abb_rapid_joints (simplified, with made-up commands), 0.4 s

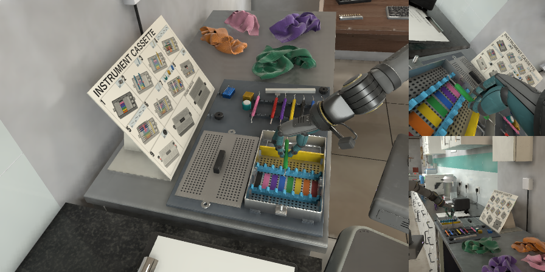R joints 92 11 140 127 -57 32 70, 381 256 83, 13 4 -99, 94 30 14, 4, tips 12 31 104, 19 47 106, 4 48 105. Torso joints 480. Base. Camera 189 779 642, 48 -57 -67, -82 -56 -11
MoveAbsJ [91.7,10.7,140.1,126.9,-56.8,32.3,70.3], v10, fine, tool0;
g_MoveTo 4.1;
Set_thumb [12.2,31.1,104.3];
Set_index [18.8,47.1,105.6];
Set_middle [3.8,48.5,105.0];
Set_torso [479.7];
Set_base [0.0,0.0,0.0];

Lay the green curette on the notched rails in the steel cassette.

MoveAbsJ [79.2,4.6,134.2,127.9,-62.3,31.8,84.2], v150, fine, tool0;
g_MoveTo 0.0;
Set_thumb [14.3,47.8,97.5];
Set_index [17.3,36.6,101.2];
Set_middle [3.2,43.4,102.4];
Set_base [0.1,0.0,0.0];
